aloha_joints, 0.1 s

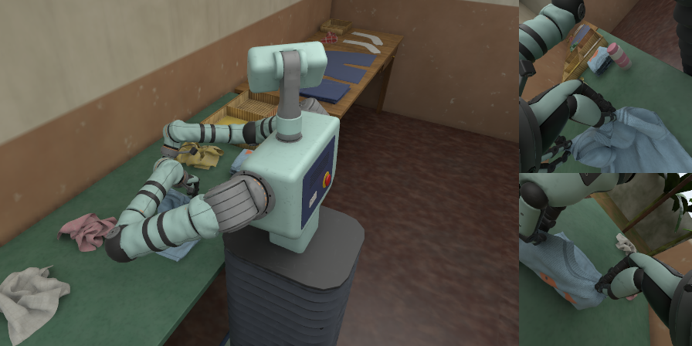R joints 53 25 -40 82 100 -88 -14, 489 -15 153, 0 0 -100, 5 100 0, 0, tips 10 36 103, 17 34 102, 4 47 108. L joints 56 37 -62 111 87 -70 12, 367 -17 153, -1 0 -100, -9 100 0, 0, tips 13 -32 105, 18 -40 105, 5 -41 104. Torso joints 306. Base. Camera -297 767 1016, 37 -71 -60, -88 -47 2
[0.971, 0.638, -1.074, 1.941, 1.524, -1.222, 0.206, 0.00, 0.013, -0.032, 0.105, 0.018, -0.040, 0.105, 0.005, -0.041, 0.104, 0.922, 0.441, -0.705, 1.438, 1.740, -1.528, -0.244, 0.00, 0.010, 0.036, 0.103, 0.017, 0.034, 0.102, 0.004, 0.047, 0.108, 0.306, 0.000, 0.000, 0.000]

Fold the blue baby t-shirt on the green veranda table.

[0.959, 0.567, -1.101, 1.883, 1.459, -1.202, 0.205, 0.00, 0.017, -0.062, 0.089, 0.014, -0.020, 0.094, 0.004, -0.036, 0.100, 0.873, 0.468, -0.694, 1.438, 1.739, -1.515, -0.305, 0.00, 0.016, 0.061, 0.090, 0.015, 0.022, 0.095, 0.004, 0.030, 0.099, 0.306, 0.000, 0.000, 0.000]
